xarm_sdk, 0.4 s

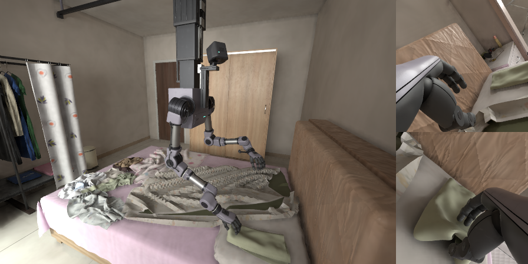R 390 -232 592, 27 3 -96, 96 9 27, 42, tips 15 18 124, 23 75 125, 5 75 125, -13 75 122, -34 76 109. L 468 171 803, 29 -37 -88, -54 69 -48, 46, tips 14 -16 124, 23 -77 125, 5 -77 125, -13 -77 122, -34 -78 110. Base. Camera 524 -1041 1380, -39 88 -25, 91 41 1
right.set_servo_cartesian([390.2, -232.3, 591.8, 164.5, 0.0, 95.3])
right.set_gripper_position(370)
right.move_thumb(15.1, 18.3, 124.4)
right.move_index(23.0, 75.1, 125.4)
right.move_middle(5.0, 75.1, 125.2)
right.move_ring(-13.3, 75.4, 121.9)
right.move_little(-34.1, 75.7, 109.4)
left.set_servo_cartesian([468.0, 171.5, 802.8, -151.6, 0.1, -142.0])
left.set_gripper_position(407)
left.move_thumb(14.5, -16.1, 124.4)
left.move_index(23.2, -76.9, 125.1)
left.move_middle(5.0, -77.5, 125.5)
left.move_ring(-13.5, -77.3, 121.9)
left.move_little(-34.5, -77.6, 109.8)
base.move(0.0, 0.0, 0.0)

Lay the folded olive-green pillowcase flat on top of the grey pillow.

right.set_servo_cartesian([388.1, -233.8, 619.0, 166.3, 0.0, 96.5])
right.set_gripper_position(416)
right.move_thumb(15.1, 16.3, 124.4)
right.move_index(23.0, 77.2, 125.4)
right.move_middle(5.0, 77.2, 125.2)
right.move_ring(-13.3, 77.5, 121.8)
right.move_little(-34.6, 77.8, 109.4)
left.set_gripper_position(409)
left.move_thumb(14.5, -15.9, 124.4)
left.move_index(22.8, -76.9, 125.1)
left.move_middle(5.0, -77.0, 125.4)
left.move_ring(-13.1, -77.2, 121.9)
left.move_little(-34.7, -77.7, 109.8)
